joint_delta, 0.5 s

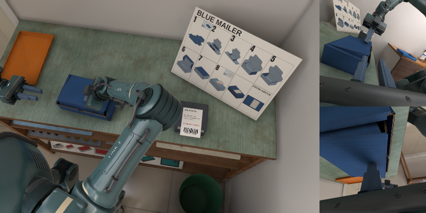R joints 108 12 -138 100 -20 18 100, 402 48 99, -9 61 -79, -97 -24 -7, 0. L joints 38 78 -89 100 12 60 -134, 329 230 103, 23 -97 0, -95 -23 22, 24. Torso joints 416. Base. Camera 146 -380 984, 36 17 -92, 44 -90 1

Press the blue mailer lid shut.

R482496496495497488493500 L499537506493494541516503 B500500500
